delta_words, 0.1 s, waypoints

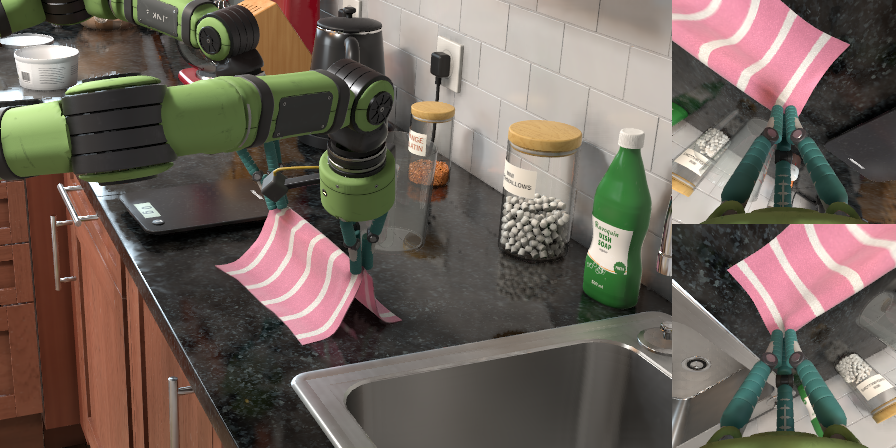R 44 504 1143, 6 95 31, -51 -24 83, 4. L -62 504 1337, 30 95 -11, -95 30 3, 4. Camera 594, 1 37 93, 100 -3 0

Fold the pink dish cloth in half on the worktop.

R right 10 up 49 away 3 tipaway 9 tipright 17 close 4 L right 8 up 50 away 6 tipaway 9 tipright 17 open 1
